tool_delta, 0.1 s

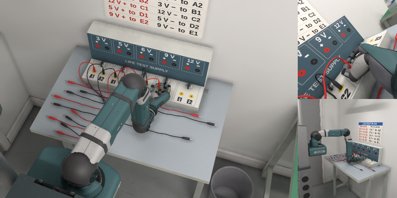R 51 1445 1050, -15 5 99, 99 -2 15, 0, tips 18 36 106, 18 56 108, 7 46 63. Base. Camera 1517, 0 83 55, 100 0 0

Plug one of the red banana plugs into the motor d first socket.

R498500500500498500500t501510495i503489492m500500500 B500500500
